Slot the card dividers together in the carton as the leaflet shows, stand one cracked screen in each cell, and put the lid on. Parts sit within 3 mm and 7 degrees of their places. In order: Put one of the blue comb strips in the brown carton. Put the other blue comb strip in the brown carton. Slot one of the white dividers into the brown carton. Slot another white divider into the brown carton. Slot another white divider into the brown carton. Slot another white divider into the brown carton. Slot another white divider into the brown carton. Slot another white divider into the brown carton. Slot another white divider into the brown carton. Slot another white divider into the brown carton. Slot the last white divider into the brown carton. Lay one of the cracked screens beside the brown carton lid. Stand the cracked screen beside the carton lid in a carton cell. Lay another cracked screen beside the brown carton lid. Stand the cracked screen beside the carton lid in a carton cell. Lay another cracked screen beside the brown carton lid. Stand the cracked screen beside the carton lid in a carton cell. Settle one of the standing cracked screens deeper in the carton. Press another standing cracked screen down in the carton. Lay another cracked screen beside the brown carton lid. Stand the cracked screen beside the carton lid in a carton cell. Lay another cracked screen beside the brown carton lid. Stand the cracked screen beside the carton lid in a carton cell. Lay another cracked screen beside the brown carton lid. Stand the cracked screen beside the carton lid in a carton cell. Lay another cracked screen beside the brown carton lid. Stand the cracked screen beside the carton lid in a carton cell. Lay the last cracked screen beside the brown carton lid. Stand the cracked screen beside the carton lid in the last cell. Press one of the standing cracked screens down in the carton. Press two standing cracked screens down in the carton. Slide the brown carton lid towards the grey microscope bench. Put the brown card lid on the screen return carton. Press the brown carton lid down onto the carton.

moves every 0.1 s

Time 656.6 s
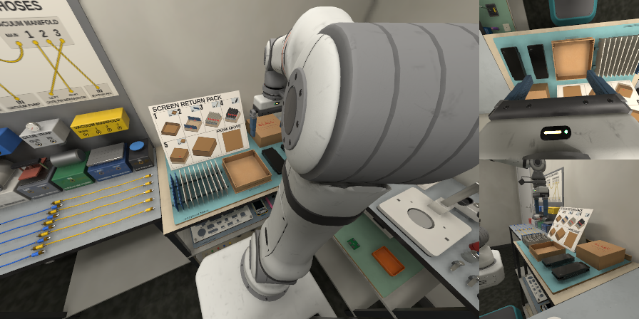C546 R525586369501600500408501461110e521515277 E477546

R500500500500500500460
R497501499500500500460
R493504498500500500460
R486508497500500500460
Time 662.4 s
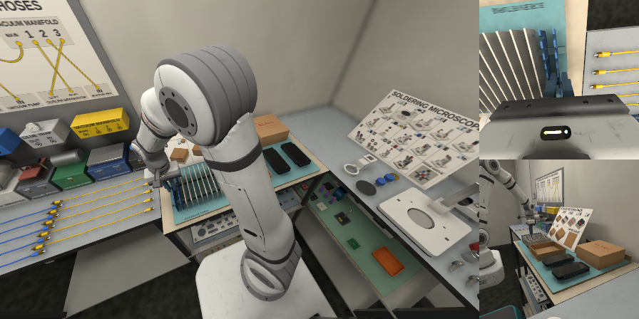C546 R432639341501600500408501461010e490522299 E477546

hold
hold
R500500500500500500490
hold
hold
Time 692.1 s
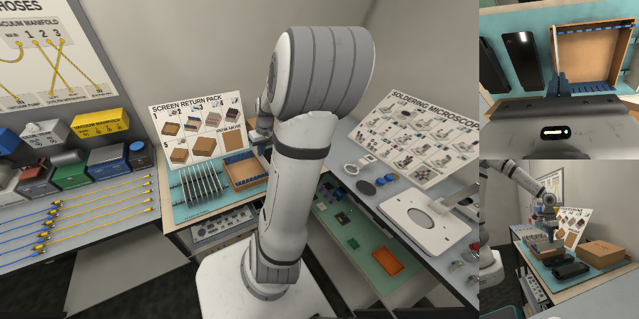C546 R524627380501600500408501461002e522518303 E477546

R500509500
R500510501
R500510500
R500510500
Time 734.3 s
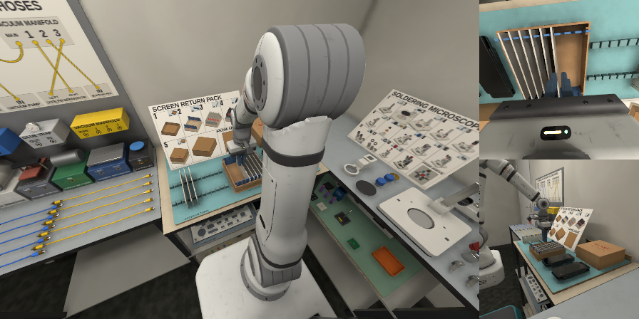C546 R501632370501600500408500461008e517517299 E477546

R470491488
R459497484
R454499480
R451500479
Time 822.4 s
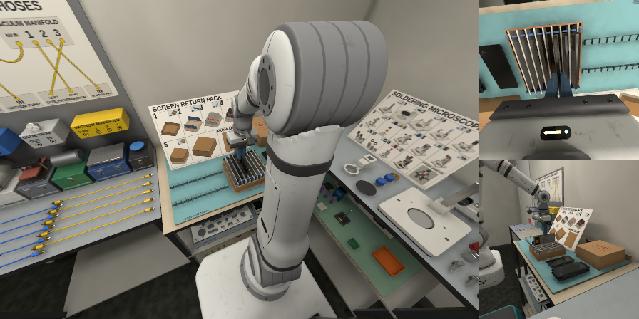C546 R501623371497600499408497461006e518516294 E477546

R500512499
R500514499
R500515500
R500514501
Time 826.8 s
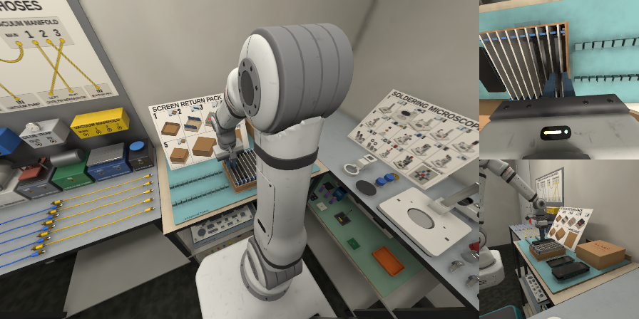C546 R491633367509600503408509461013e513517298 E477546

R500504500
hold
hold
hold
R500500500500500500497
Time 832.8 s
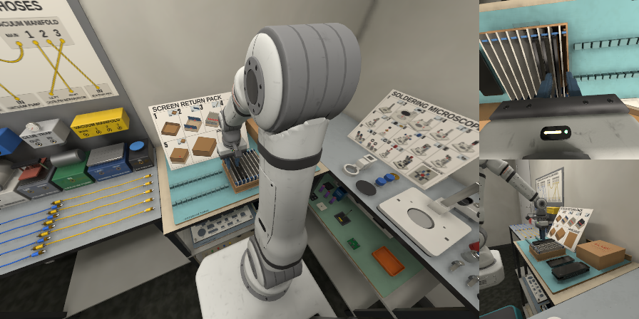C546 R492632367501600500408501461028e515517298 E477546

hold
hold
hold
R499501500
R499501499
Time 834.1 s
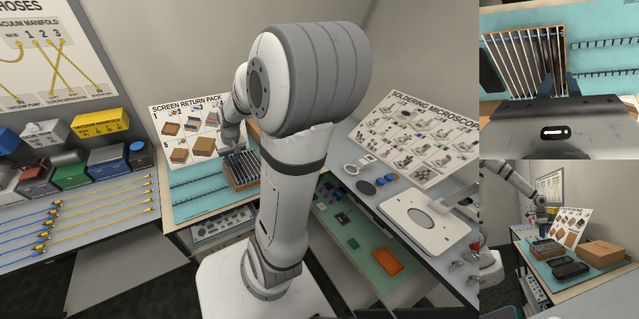C546 R491628367501600500408501461028e516517295 E477546

hold
hold
R502495501
R506492503
R516492507
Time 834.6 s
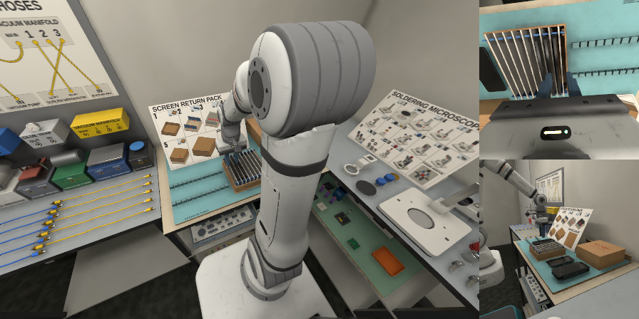C546 R492627367501600500408501461028e516516294 E477546

R526496512
R536499517
R543500519500500500540
R547501521500500500540
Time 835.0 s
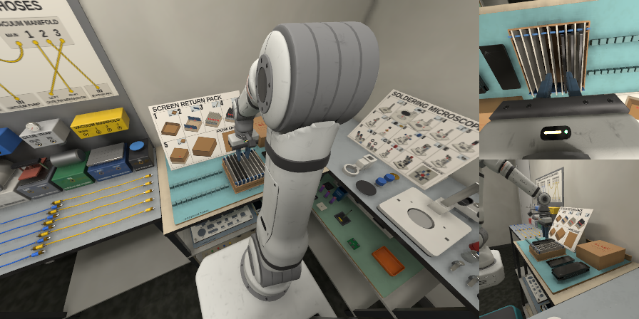C546 R506626373500600500408500461028e518517297 E477546

R549501522500500500540
R549502523500500499540
R549501522500500499537
R547501521
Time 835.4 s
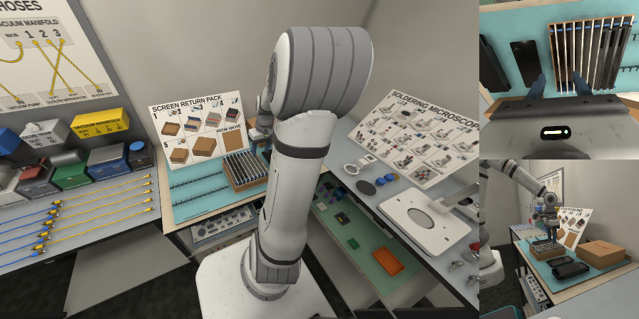C546 R526626383500600499408499461059e523519305 E477546

R545502521
R538505518
R530509513
R518516507
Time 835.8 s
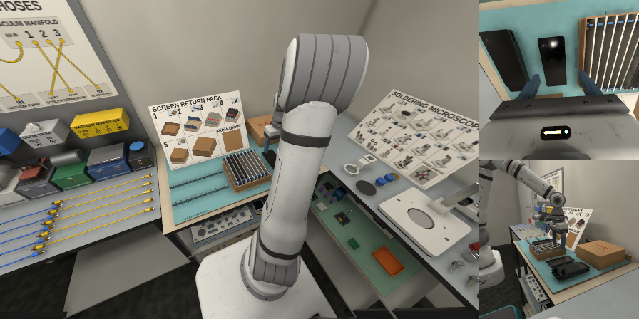C546 R540628389500600499408499461078e528521312 E477546

R508521503
R502524502
R500524501
R500524500
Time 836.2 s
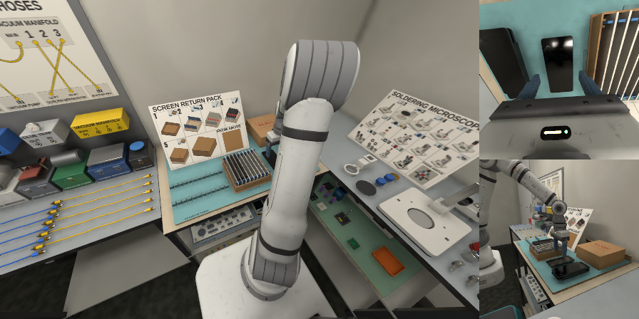C546 R544636391500600499408500461078e529524318 E477546

R499523499
R499518499
R500513500
R500510500
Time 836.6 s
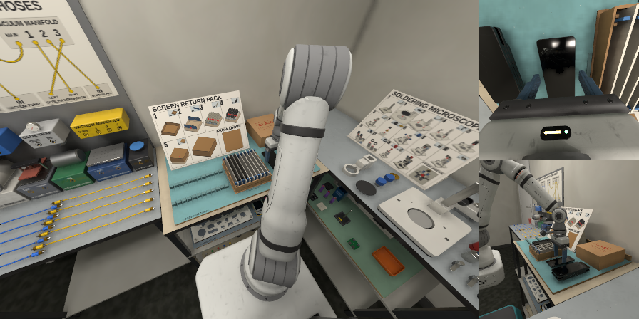C546 R544645391500600499408500461078e530526323 E477546

R500508500
R500505500
hold
R500500500
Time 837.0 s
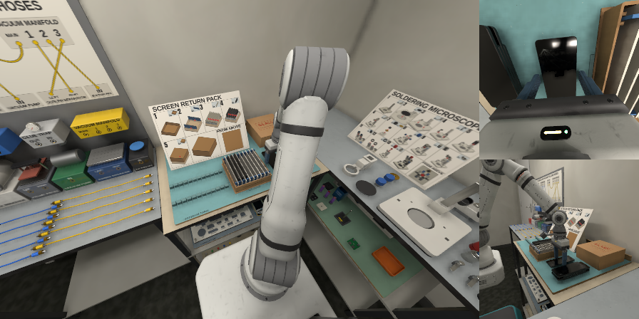C546 R544648391500600499408500461078e530527324 E477546

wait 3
R500500500500500500494
hold
hold
R500500500501500500494
hold
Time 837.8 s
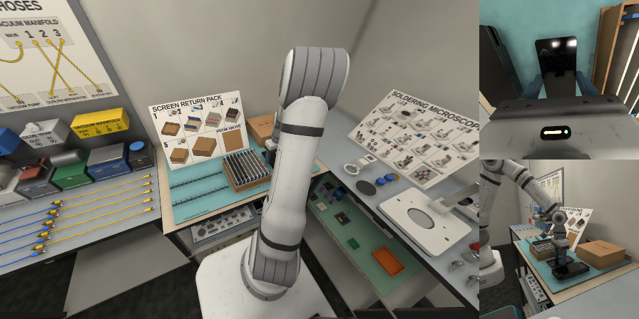C546 R544648391500600500408500461068e530527324 E477546

R500500500500500500494
hold
R500500500500500500494
hold
hold
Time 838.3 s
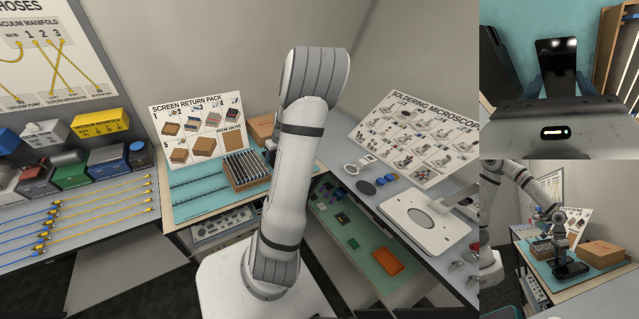C546 R544648391500600500408500461067e530527324 E477546

R500494500
R500487499
R500478499
R501471500
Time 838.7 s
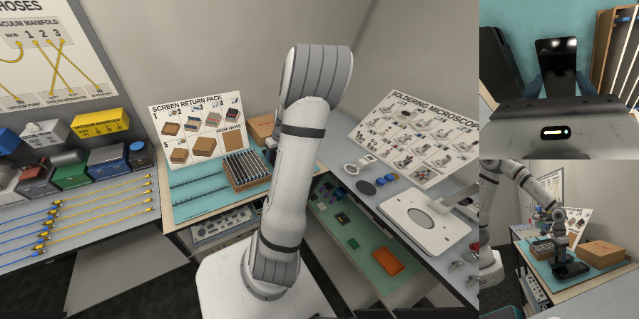C546 R544643391500600500408500461067e530525321 E477546

R501466501
R500465501
R500467502499503500500
R500472505500506500500
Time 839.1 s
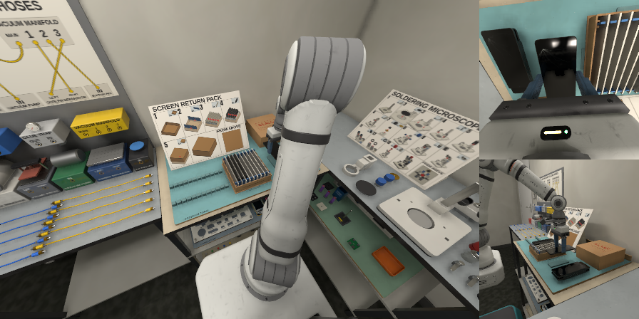C546 R544629391500600500407500463067e529522314 E477546

R500483509500511500500
R499494512500516500500
R499500515500519500500
R500501516500519500500
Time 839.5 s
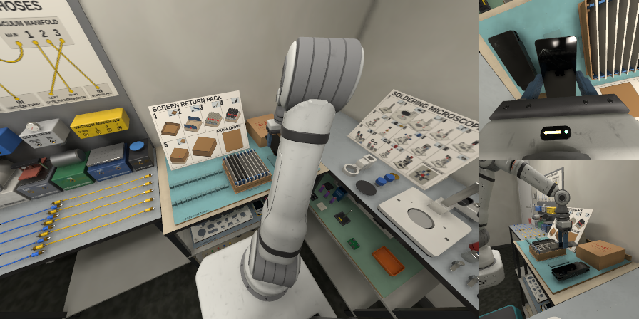C546 R543625396501600500402500482067e528523315 E477546

R500500516500519500500
R500500516500519500500
R500500516500519500500
R500500515500519500500
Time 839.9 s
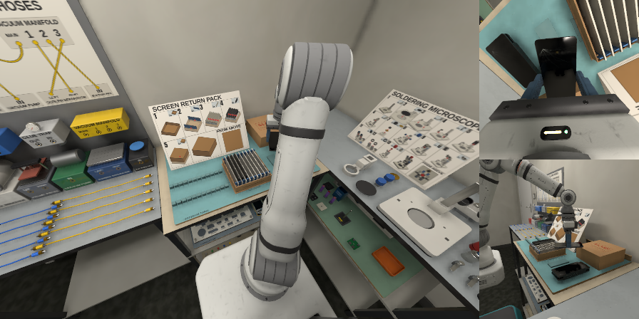C546 R543625402501600499400501510067e529525321 E477546

R500500515501520500500
R500500515501520500500
R499499516500519500500
R499500516500519500500
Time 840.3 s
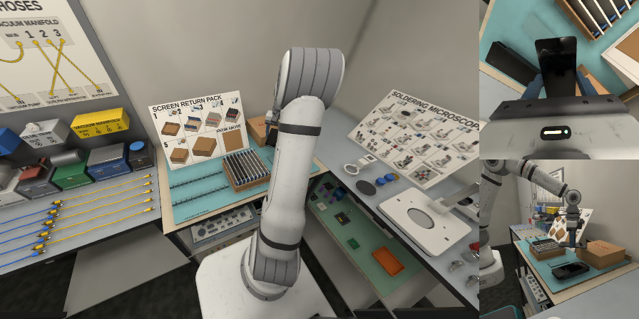C546 R543625408500600500406501534067e529528326 E477546

R500500516500519500500
R501500515500519500500
R501499516500519500500
R500500516501520500500
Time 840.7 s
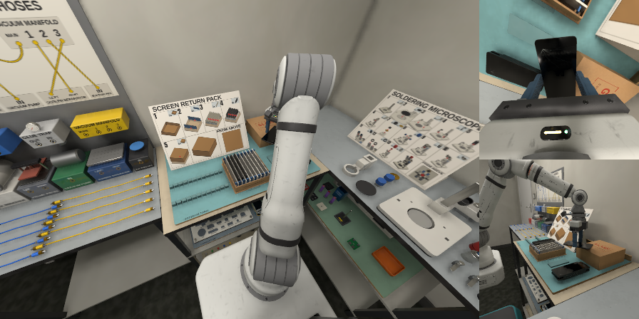C546 R543625414500600499419501558067e530531331 E477546

R500499516501520500500
R500500516500519500500
R500500516500519500500
R500500515500519500500
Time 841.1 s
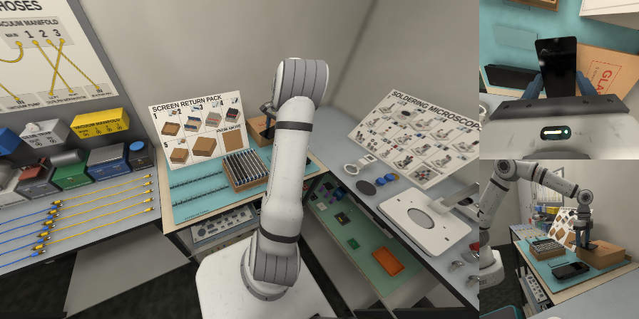C546 R543625422500600499441501581067e530534336 E477546

R500499513501517500500
R500501511500513500500
R500504507500509500500
R500507505500506500500
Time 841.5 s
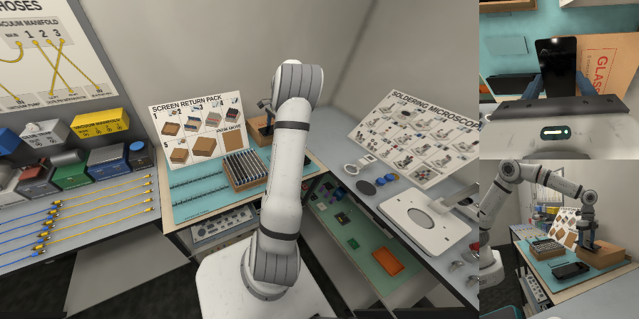C546 R543626427500600499457501590067e530537340 E477546

R500509502
R500510501500501500500
R500509500
R500507500
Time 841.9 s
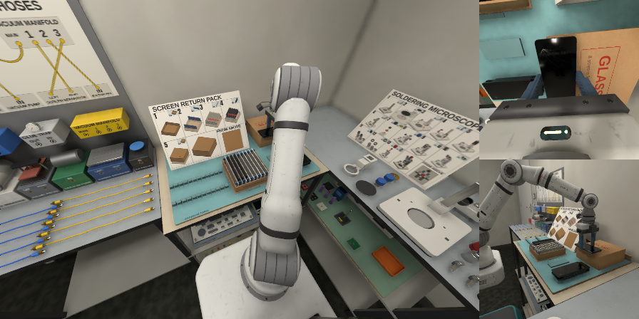C546 R543630427500600499461501592067e531539342 E477546

R500504500
hold
hold
R500500500500500500514
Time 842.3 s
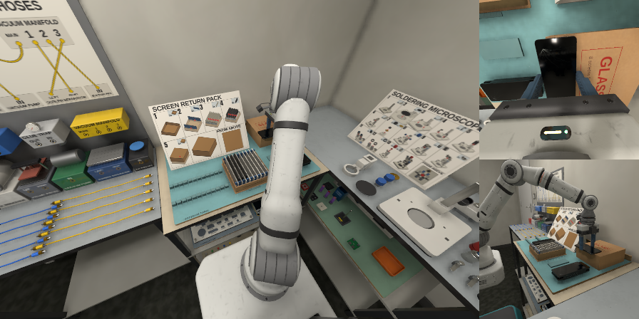C546 R543631428500600499461501592067e531539342 E477546

R500500500500500500510
hold
hold
hold
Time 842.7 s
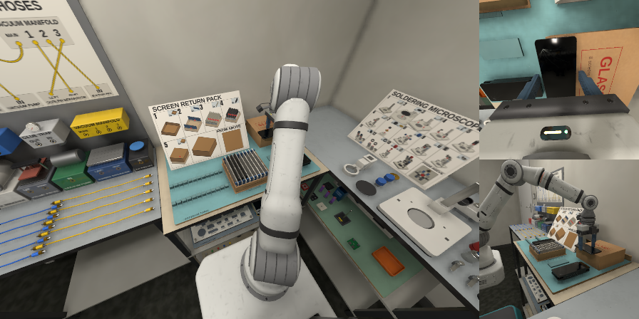C546 R543631428500600499461501592077e531539342 E477546

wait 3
R500497499502500501500
R500495499504500502500
R501493498508500503500
R501493497511500505500
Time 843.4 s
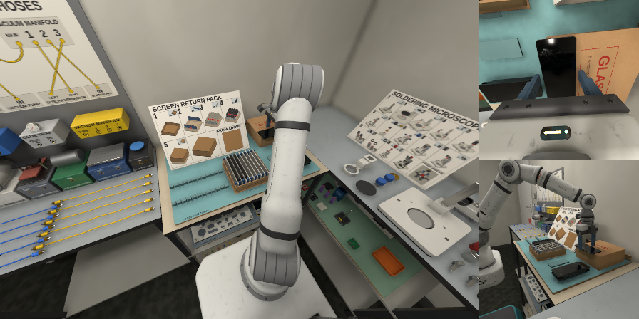C546 R543630427498600505461494592077e531536339 E477546

R501494496514500506500
R502496495516500507500
R502498494516500507500
R503498494516500507500
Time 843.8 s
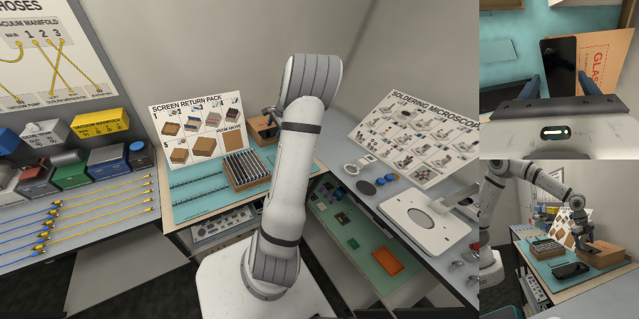C546 R543628426490597523462475589077e533530329 E477546

R502498494517500507500
R502499495517500507500
R503499495517500507500
R503500495516500507500
